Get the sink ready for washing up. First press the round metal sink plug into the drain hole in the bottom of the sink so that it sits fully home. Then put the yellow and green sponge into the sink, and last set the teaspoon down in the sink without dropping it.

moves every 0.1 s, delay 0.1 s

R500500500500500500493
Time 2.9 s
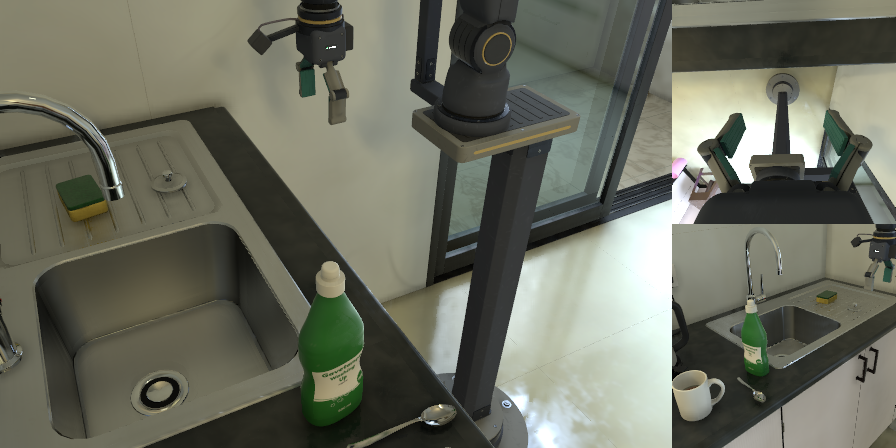C537 R493603463500600500455500589096e551504485

R497501501
R492502504500500501473
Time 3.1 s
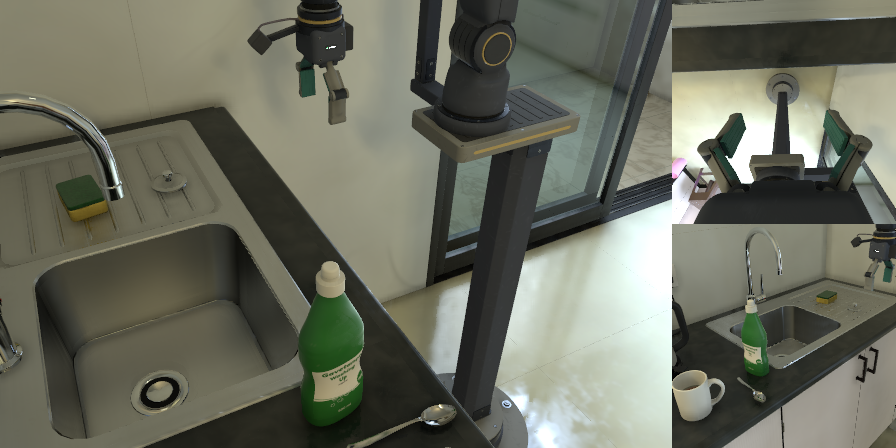C537 R492603464500600500455500589096e550504485

R483505508499500502500
R474508512499500502460
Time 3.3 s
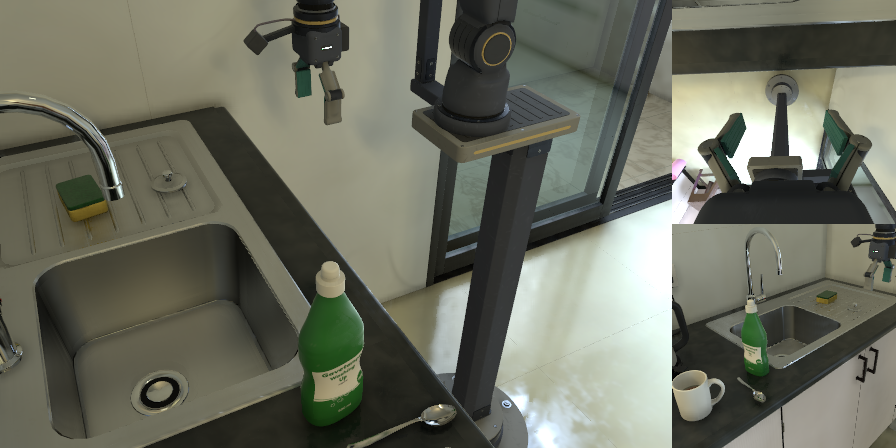C537 R489604465499600499455500589091e548504485

R465511516499500503460
R458513519498500504460
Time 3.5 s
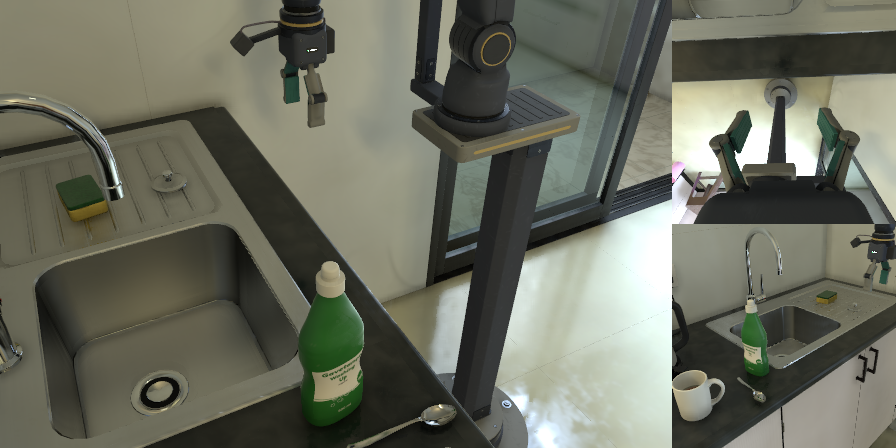C537 R481607468497600498455500589075e541505483

R455514521498500504467
R454514522498500505500
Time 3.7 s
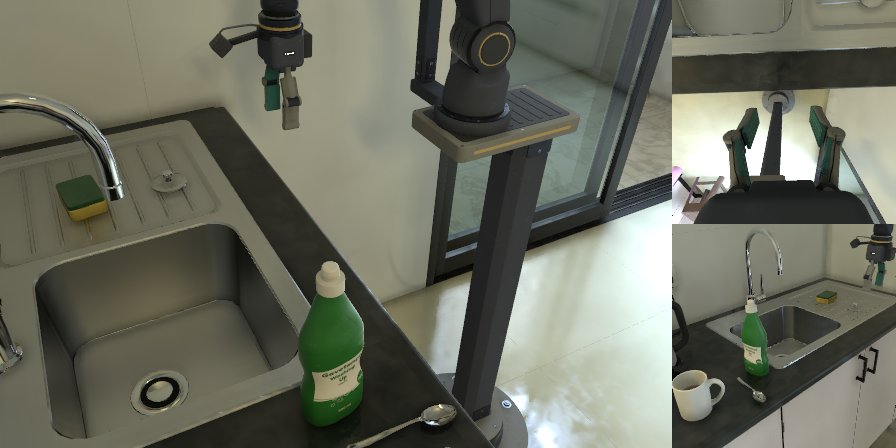C537 R471610473495600497455501589056e533508482

R454514521498500505500
R454514521499500505500
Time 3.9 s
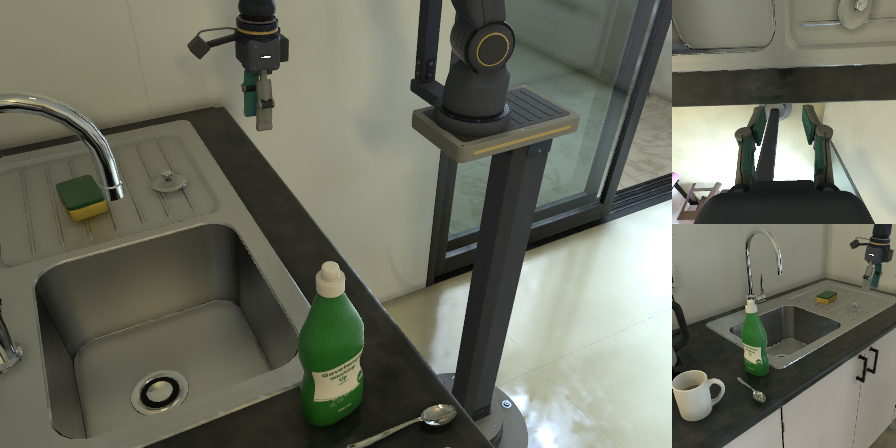C537 R461613477491599495455501589042e525511483

R454515521499500505500
R454515520498500505500
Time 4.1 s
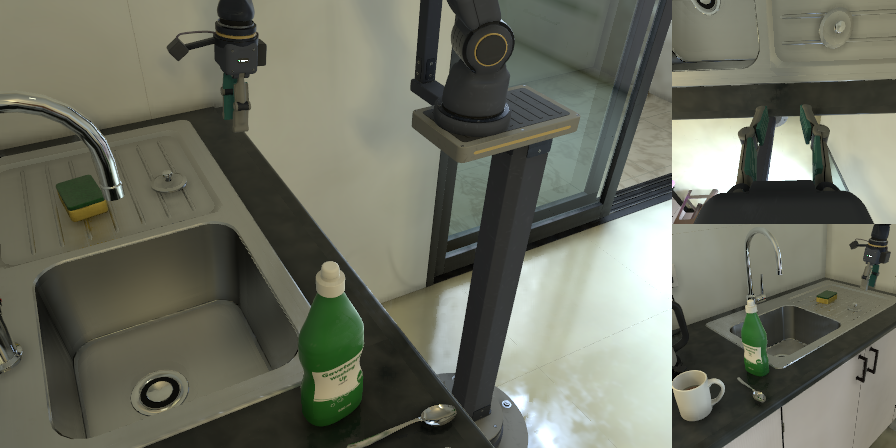C537 R450616482488599494455500589042e516515484

R454515520498500504500
R454517520498500504500
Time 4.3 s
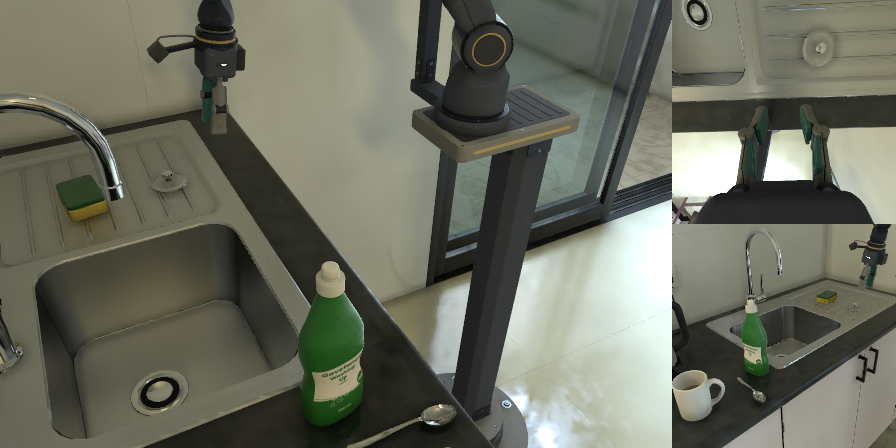C537 R440620487486599492455500589042e508520487

R457522517498500505500
R461528514499500505500
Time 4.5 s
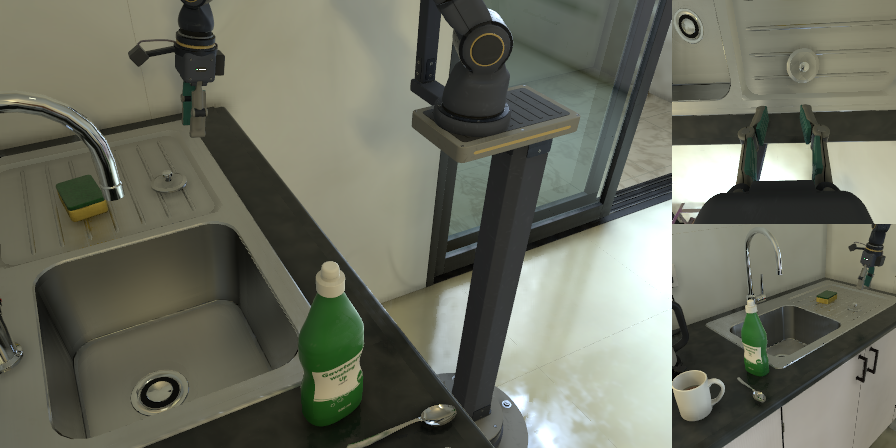C537 R430625490483598491455501589042e501526489

R469532509
R480533503499500502500
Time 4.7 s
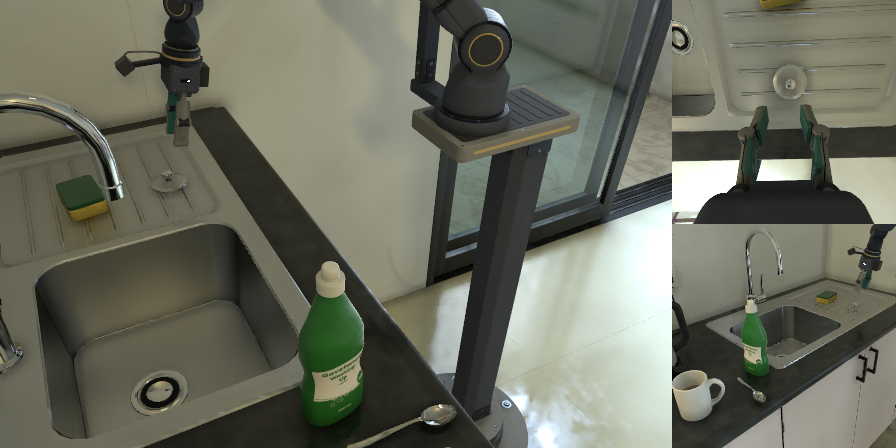C537 R423632493481598490455500589042e494533491

R488527499
R494517498
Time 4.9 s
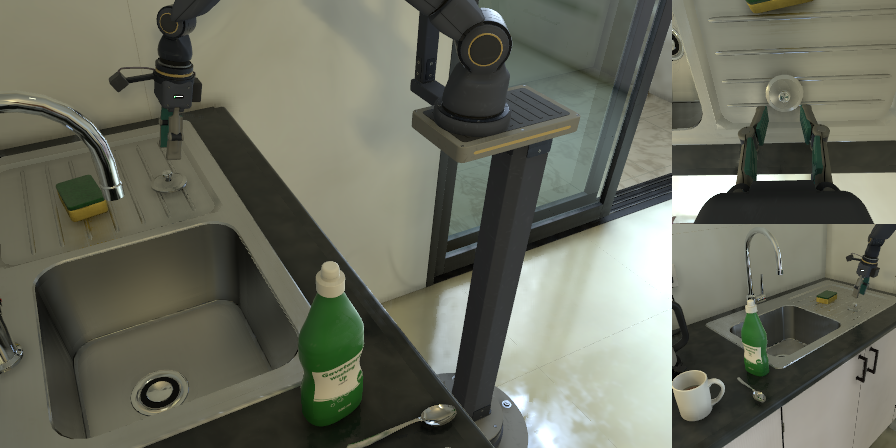C537 R420638493481598490455501589042e491538492

R497509498
R499503499
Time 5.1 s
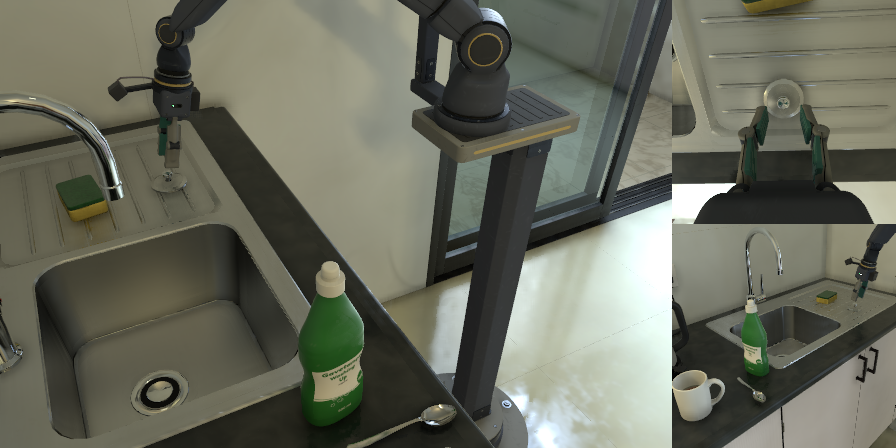C537 R420640492480597490455500589042e490539492

hold
hold
hold
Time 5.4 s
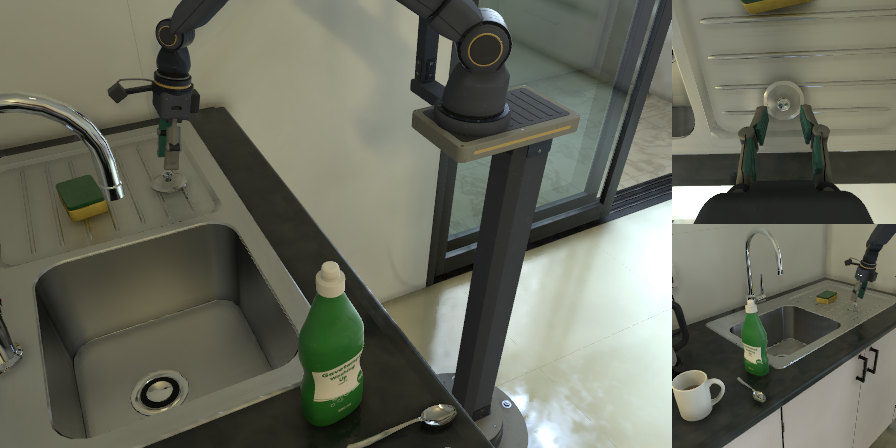C537 R420640492480597490455500589042e490539492

R499503499
R498506499
R498511499
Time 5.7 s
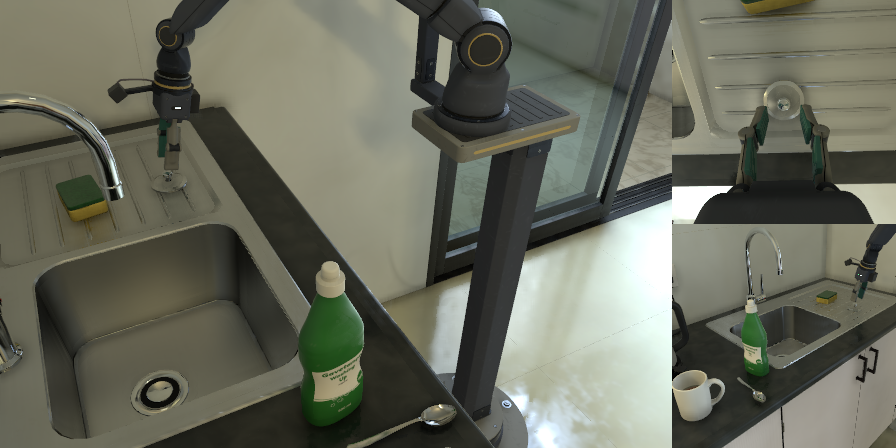C537 R419641492480597490455500589042e489540492

R497515498
R497513498
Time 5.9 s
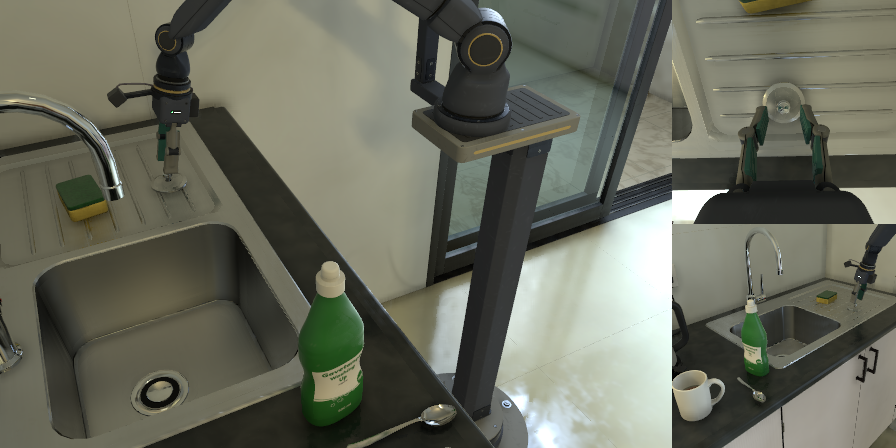C537 R419644492480597490455500589042e488543492

R498509499500500500460
R499505500500501500460
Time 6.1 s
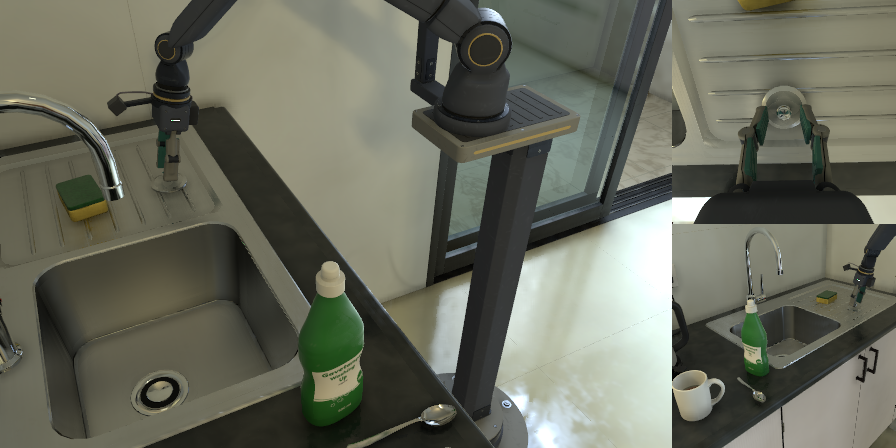C537 R418647491480597490455500589042e487544492

R500503500500501500460
hold
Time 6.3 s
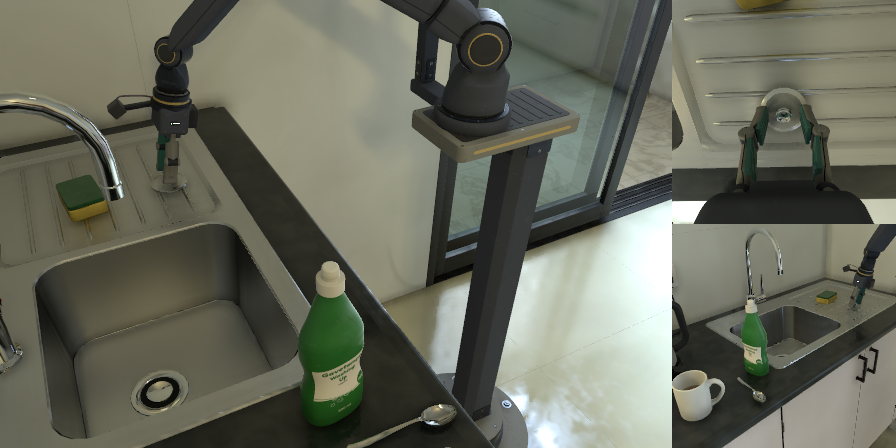C537 R418648491480597490455500590042e487545492

hold
R500500500500499500463
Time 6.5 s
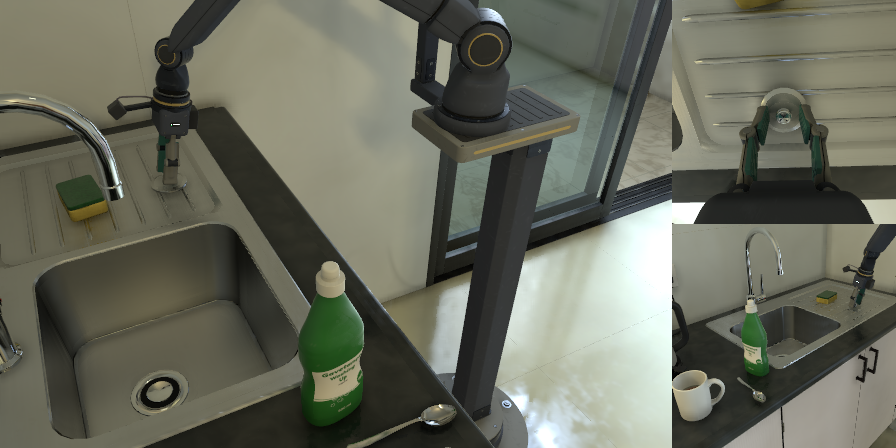C537 R418648491480597490456500590033e487545492

hold
hold
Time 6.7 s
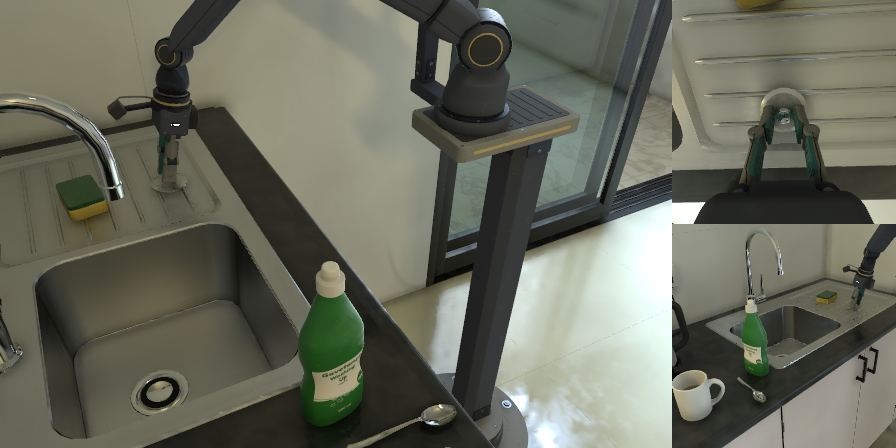C537 R418648491480597490455500589020e487545492

hold
hold
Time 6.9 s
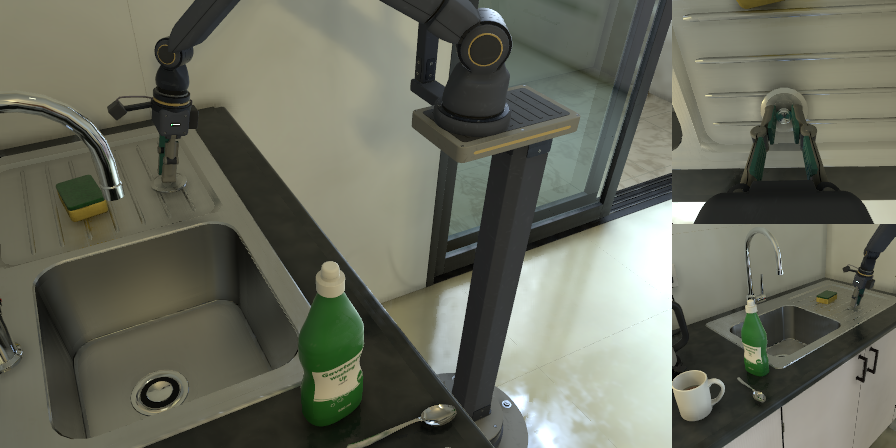C537 R418648491480597490455500589019e487545492

hold
R500495500
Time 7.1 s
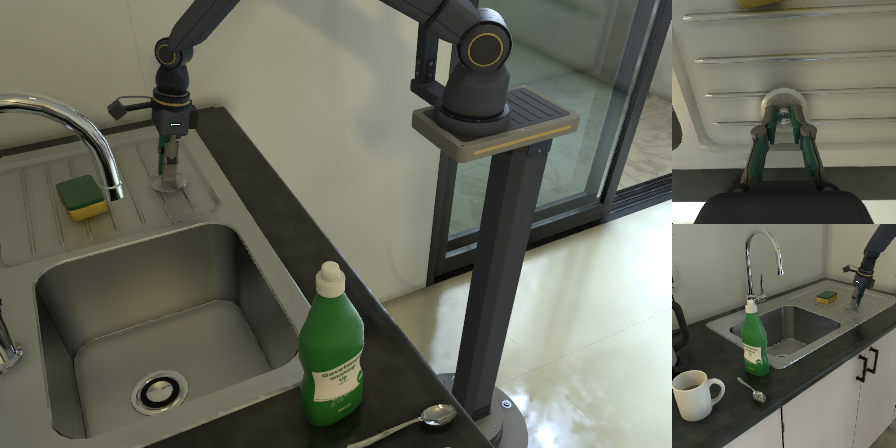C537 R418648491480597490455500589019e487545492

R501488498
R504480491
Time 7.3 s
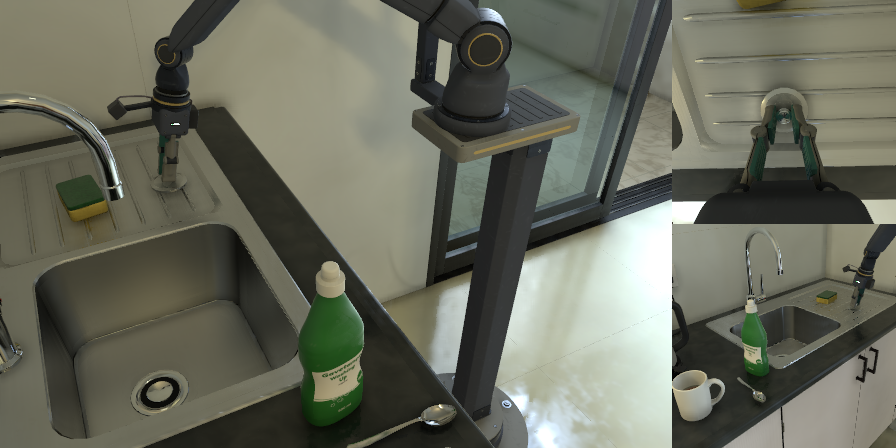C537 R418646491480597490455500589019e487543492

R508475483500500501500
R513479471499500501500
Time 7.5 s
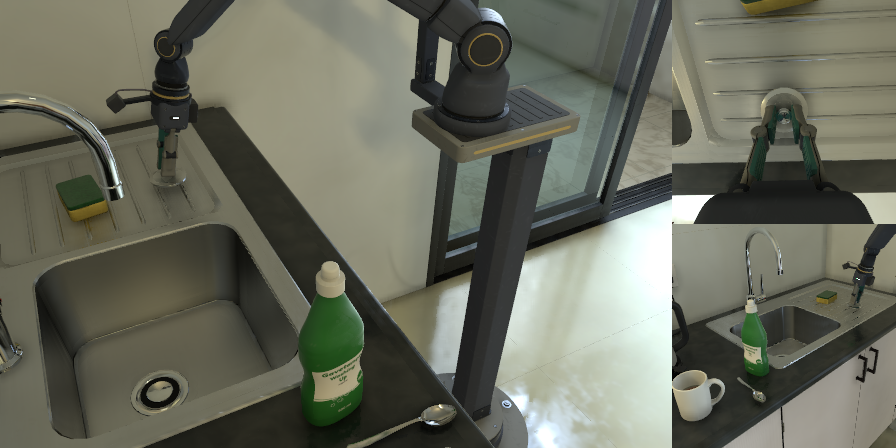C537 R419641489480597490455500589019e490538489

R518487460
R521493454499500501500
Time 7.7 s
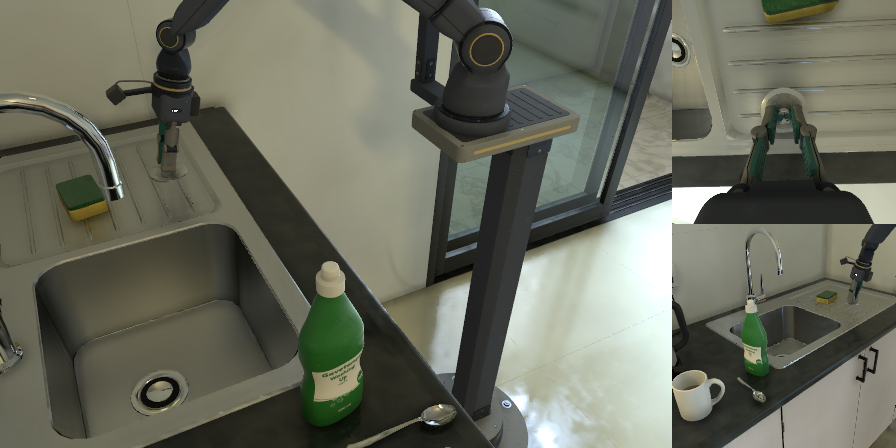C537 R423637481479597489455500589019e494534485

R521496454498500501500
R521499454498500501500
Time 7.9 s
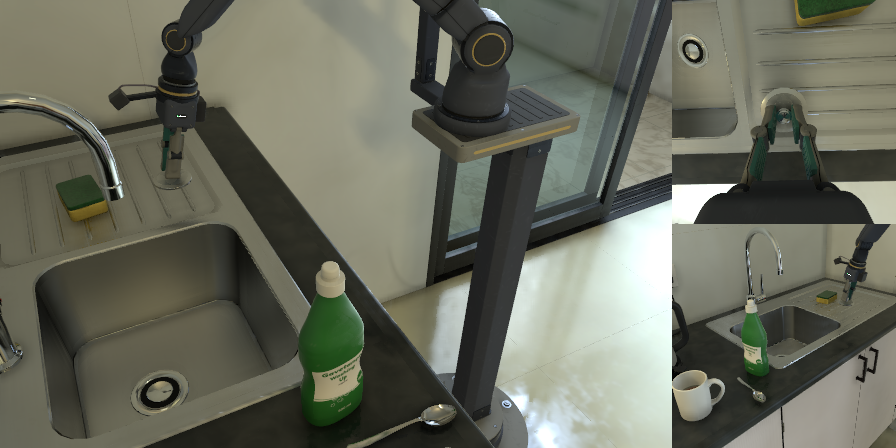C537 R428636471478597488455500589019e497531480

R520502453
R519507453499499501500
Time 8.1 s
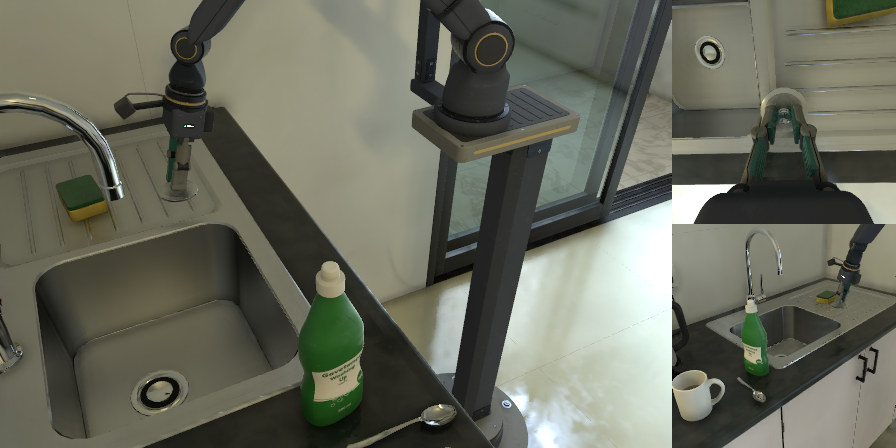C537 R433636461477596487455501589019e500529474

R517513455498499501500
R514522458
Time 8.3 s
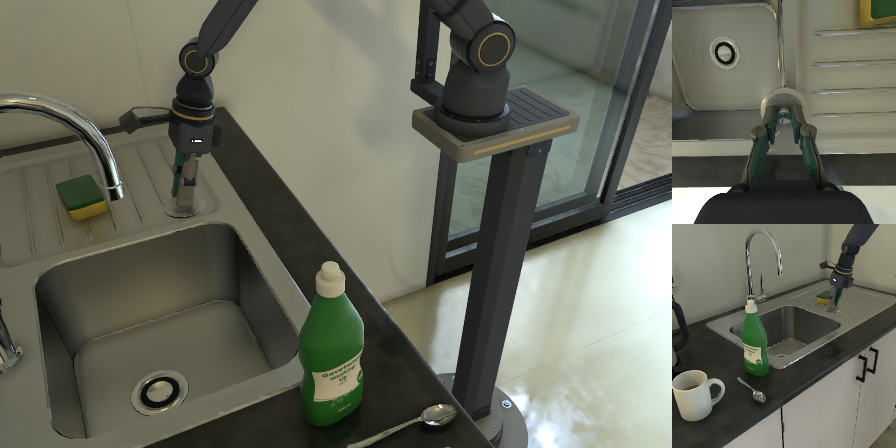C537 R437638450476596486455501589019e501530469

R509529461499500500500
R503532462
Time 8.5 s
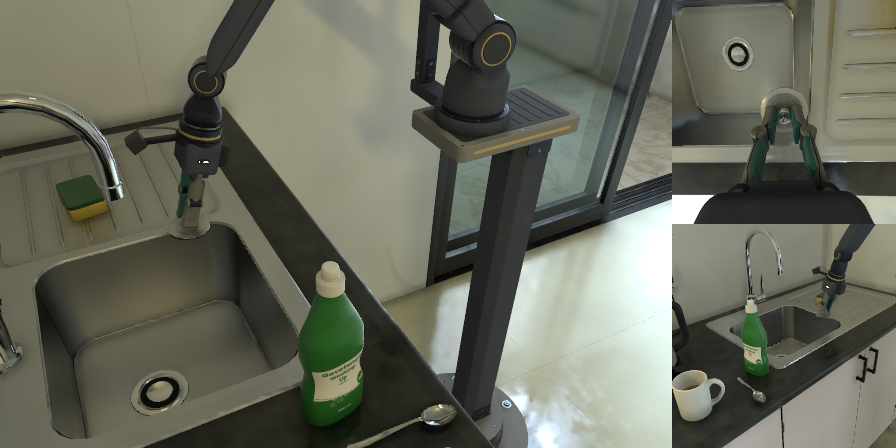C537 R440644441476596486454502589019e499534463

R497533463
R491532463500500500500
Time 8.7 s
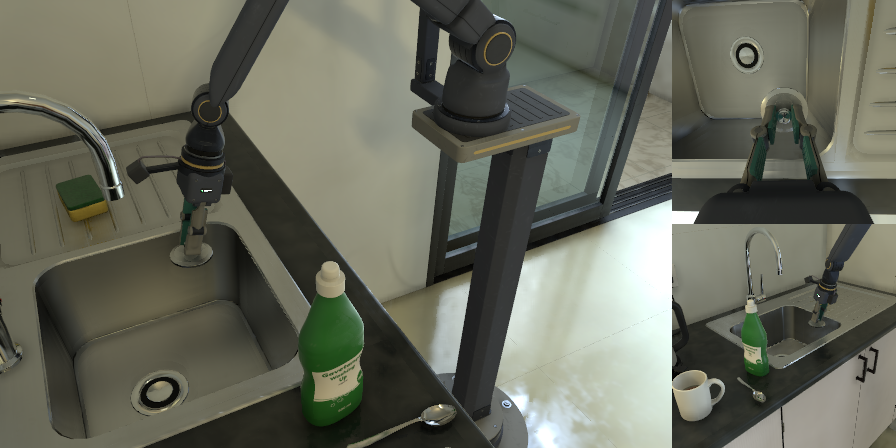C537 R440651433476596485455502589019e497540456

R486530462501500499500
R483527462502500499500
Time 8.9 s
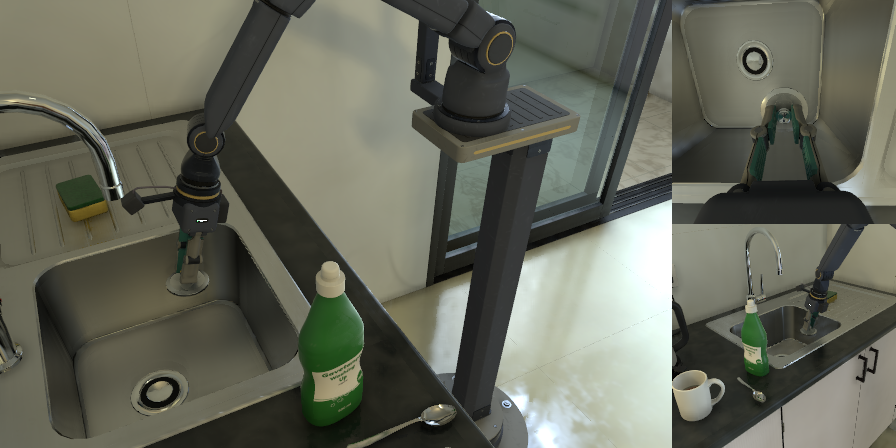C537 R438658424477596486455502589019e495549449

R481526462502500499500
R481529465501500499500
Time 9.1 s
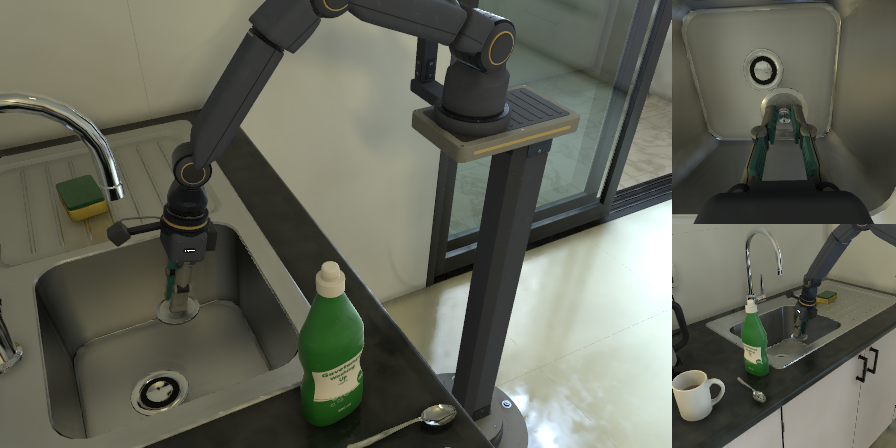C537 R434664416478597488455501589019e494559443

R483532470501500499500
R488530478
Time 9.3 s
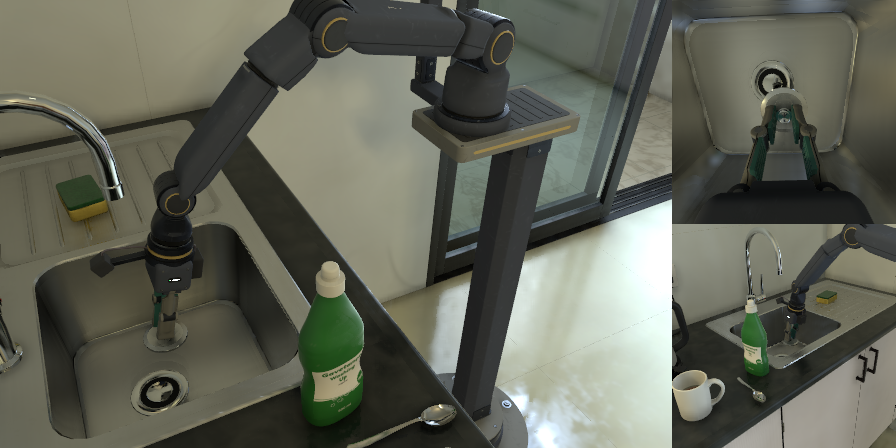C537 R430671408480597489455501589019e493572439

R493526488501500500500
R496519494
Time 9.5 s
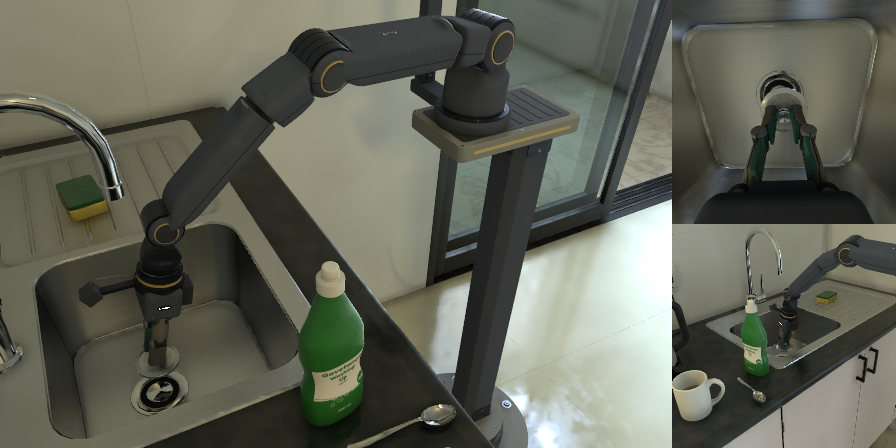C537 R428678404480597490455500589019e493581438

R498511498
R499505500
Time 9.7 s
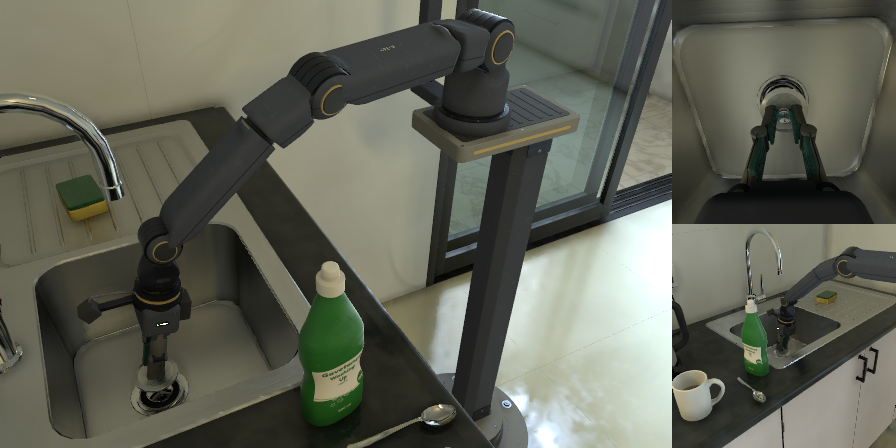C537 R428682403480598490455500589019e493584438

hold
hold
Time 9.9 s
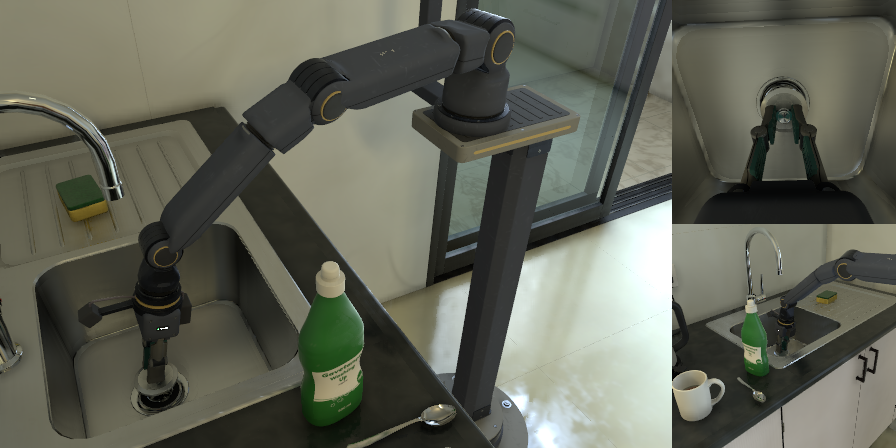C537 R428683403480597490455500589019e493585438

hold
R500504500
R500509499
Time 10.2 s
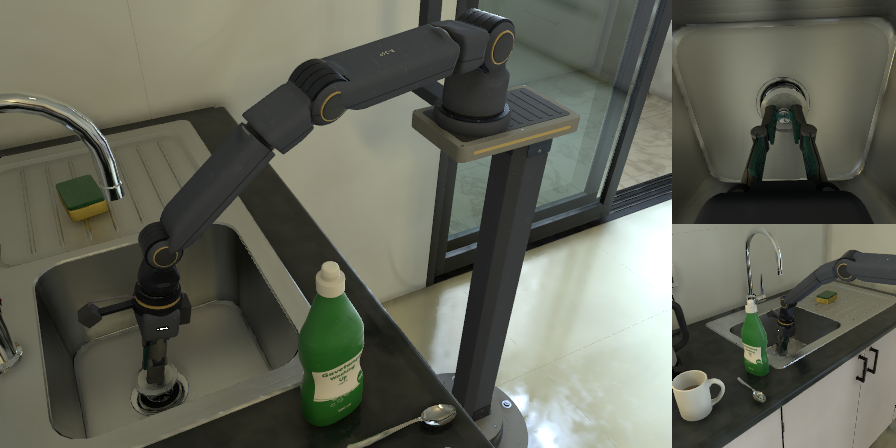C537 R428683403480597490455500589019e493585438

R500514499
R500515499
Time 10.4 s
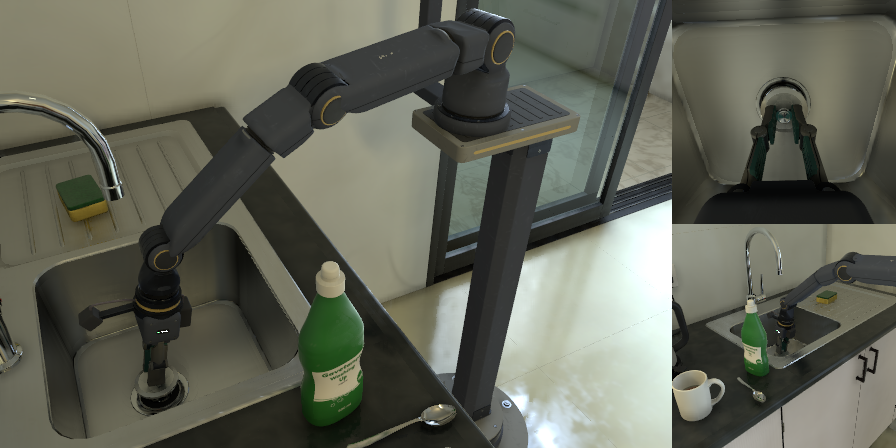C537 R428685402480598490455500589019e493589438

R500513499
R500508499
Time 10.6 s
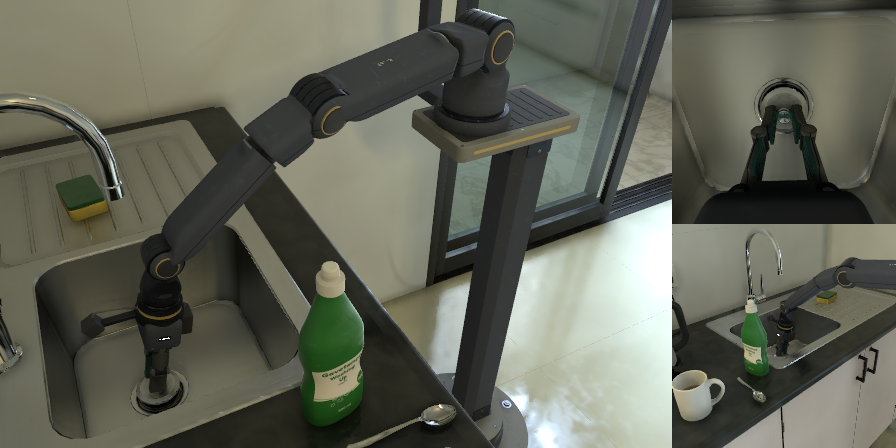C537 R428689402480598490455500589019e493592439

R500506500
R500505500
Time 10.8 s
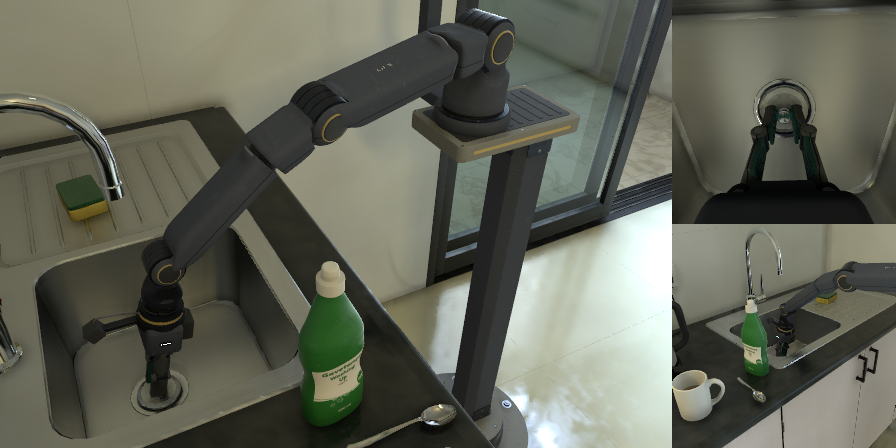C537 R428690402480598490455500589019e493593439

R500506500
hold
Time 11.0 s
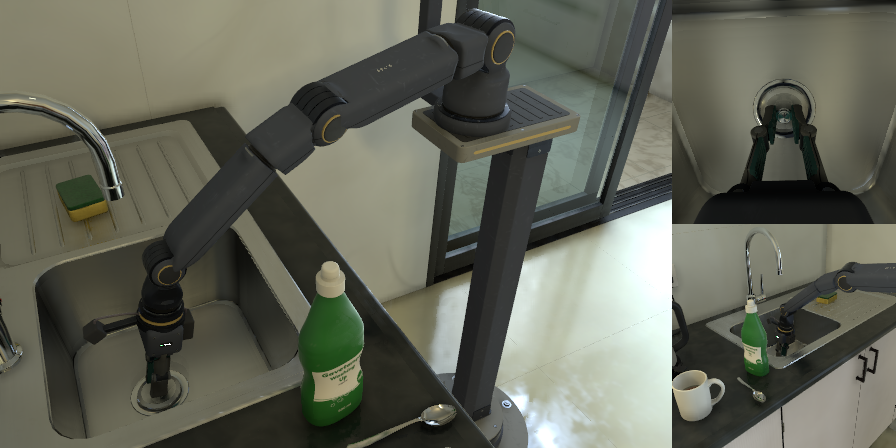C537 R428690402480598490455500589019e493593439

hold
R500503500500500500523
R500500501
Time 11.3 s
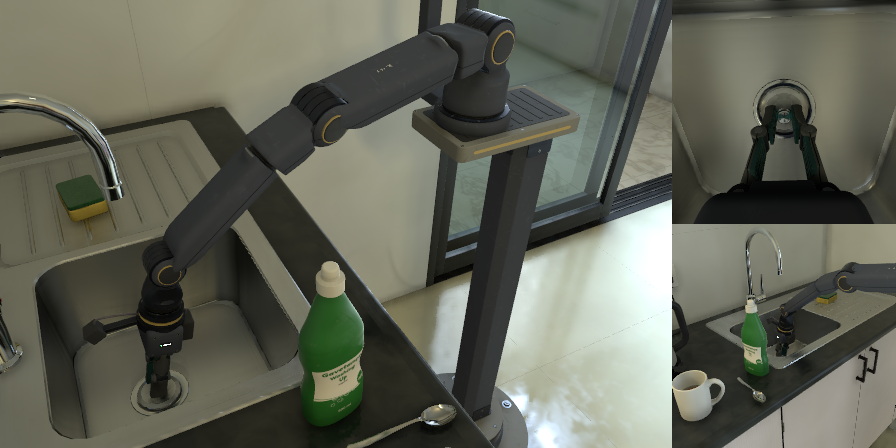C537 R428690402480598490455500589019e493593439

hold
R500500500
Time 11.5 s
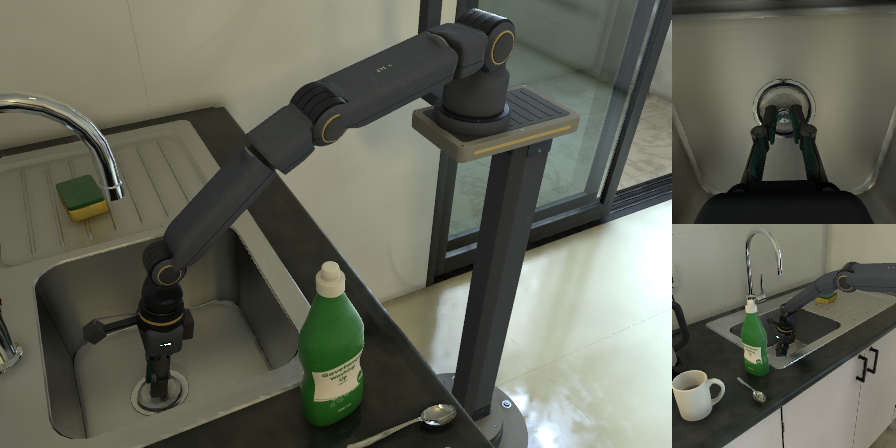C537 R428690402480598490455500589019e493593439

hold
hold
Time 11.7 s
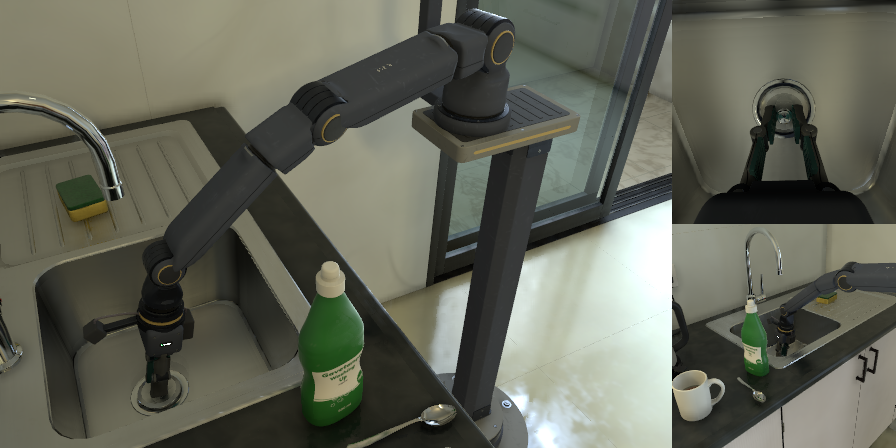C537 R428690402480598490455500589027e493593439

hold
hold
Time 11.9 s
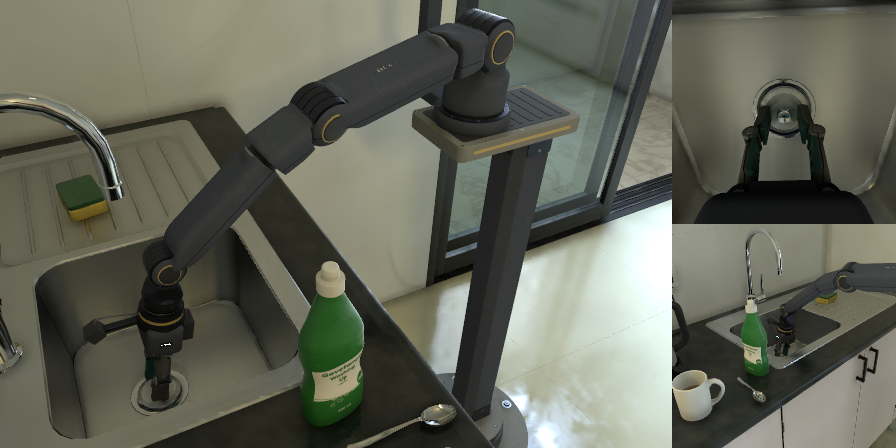C537 R428690402480598490455500589042e493593439

hold
R500494500
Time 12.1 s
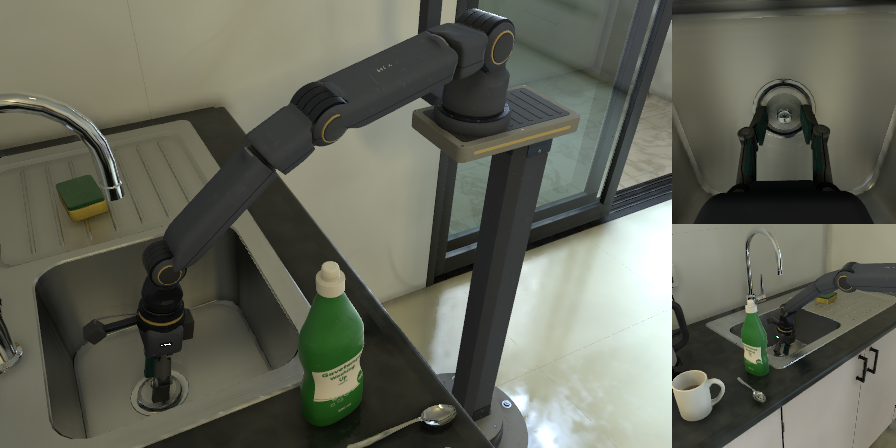C537 R428690402480598490455500589042e493593439

R500486502500501500500
R500476507500504501500
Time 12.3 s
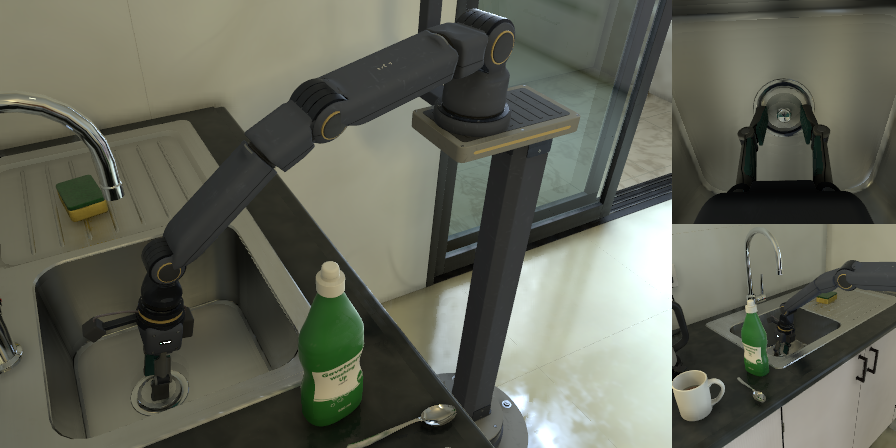C537 R428687403480597490455500589042e493589438

R499467513500507502500
R498463523500511503500
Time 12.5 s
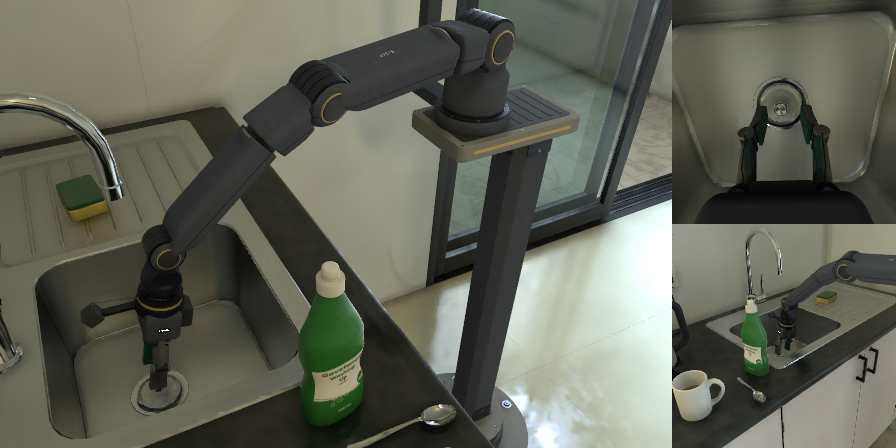C537 R427680405478597491460499592042e493580438

R498464532500515503503
R497466533500517504500
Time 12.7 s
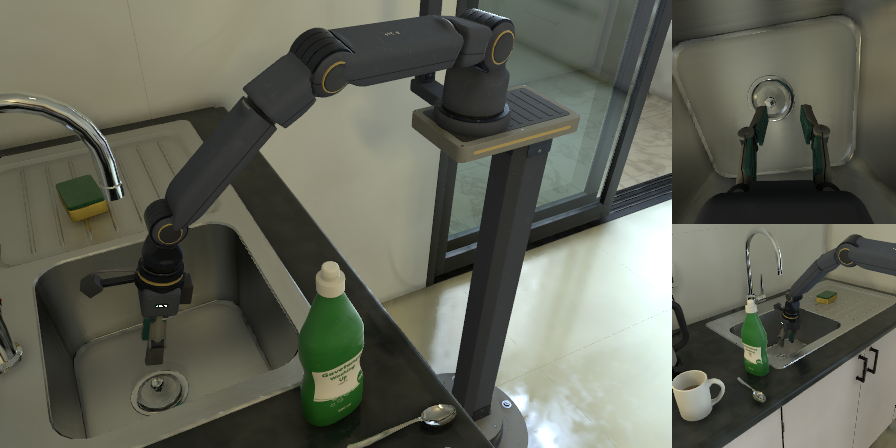C537 R427672412474596493471499596042e494569439

R495467531500518504510e512468497
R494467528501518504500e514475495
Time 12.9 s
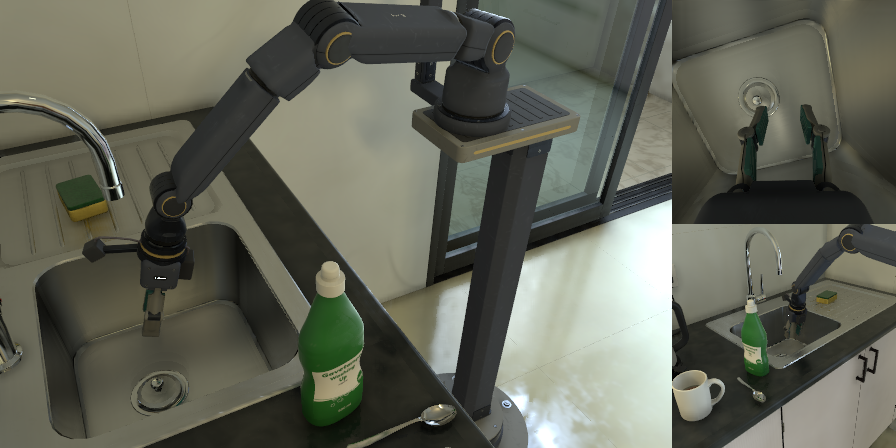C537 R426664419470595497484499599043e497562438

R493466524501518505519
R491466522501518505500
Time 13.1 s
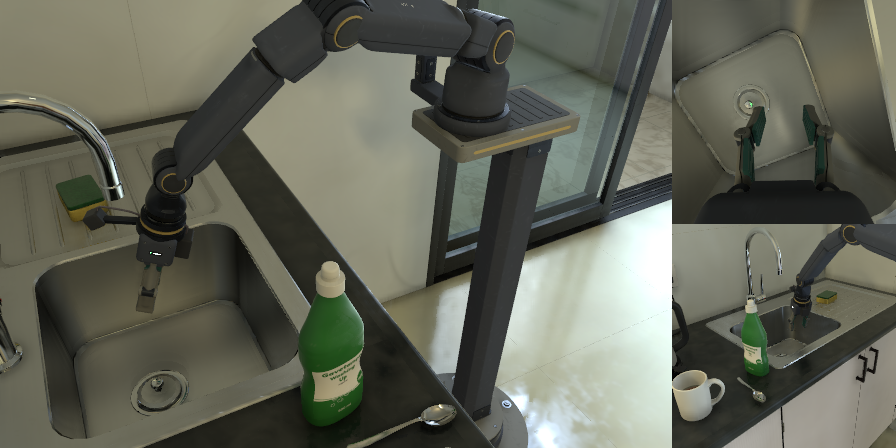C537 R424657425466594501498498600057e500556438

R489468521501518504515
R487471522501518505500
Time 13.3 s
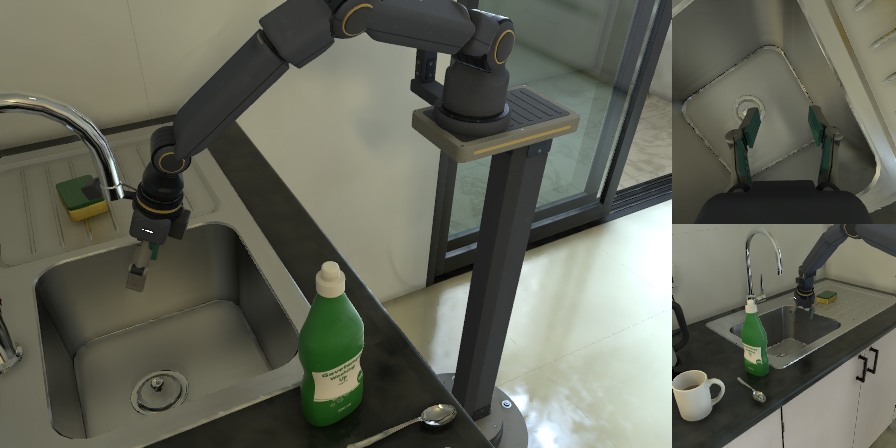C537 R422649429464593506512498599066e502553437

R484473525501518506516
R482478527501517506500
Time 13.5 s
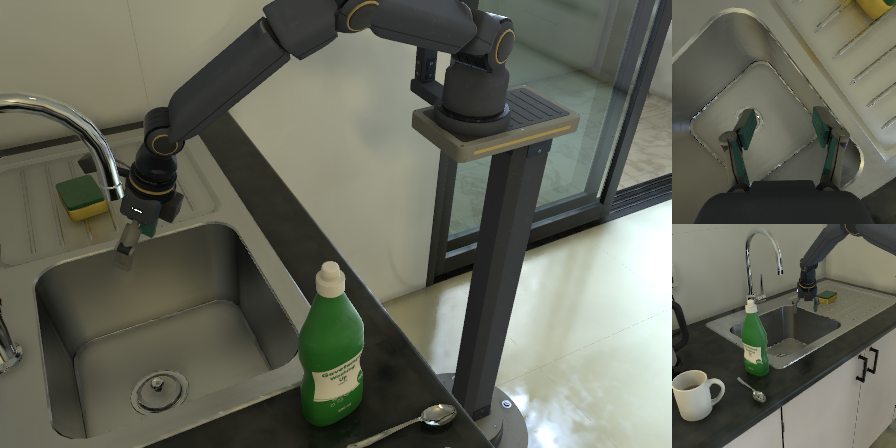C537 R418643435461591512526498597076e504552436

R479481529501517506512
R477484531501517507500
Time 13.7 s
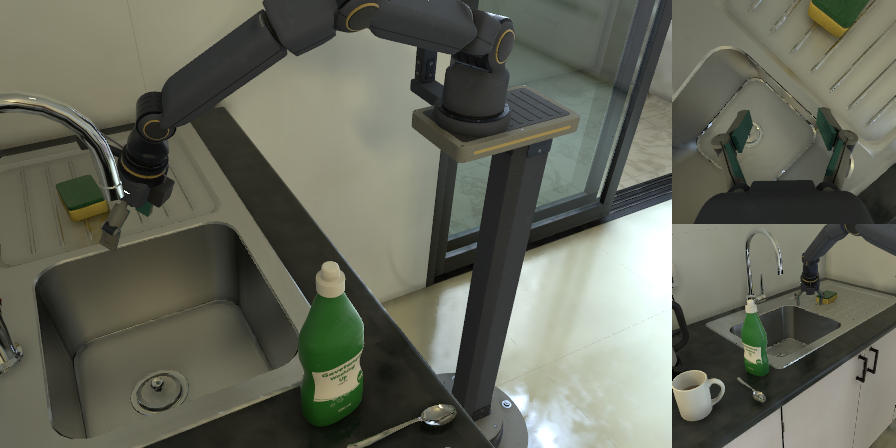C537 R413639441459589518538500592085e503553436

R476486533500517508506
R475488534500517508500
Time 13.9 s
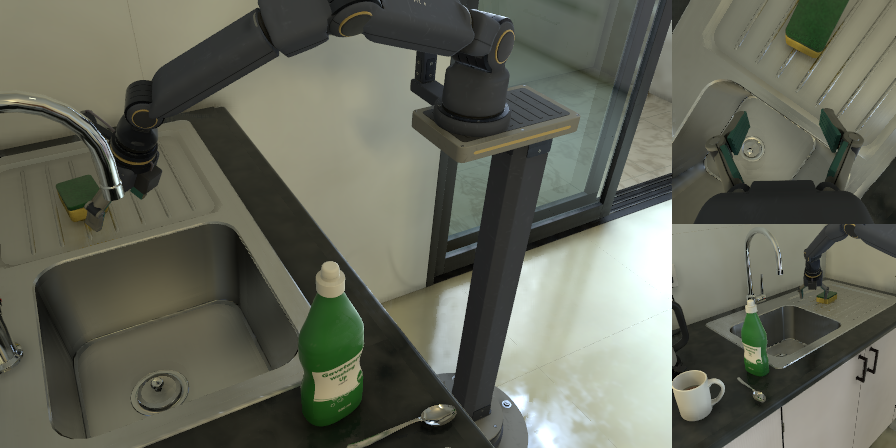C537 R408636448456587523550502586090e501555437

R473489534500516508500
R471496536500515509500
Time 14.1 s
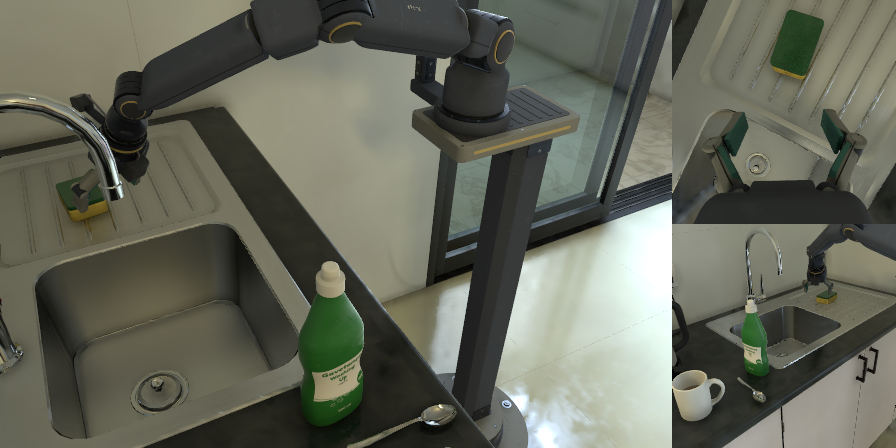C537 R402633456455584529561506579091e497558439

R469504536499513509500
R472513531499509506500
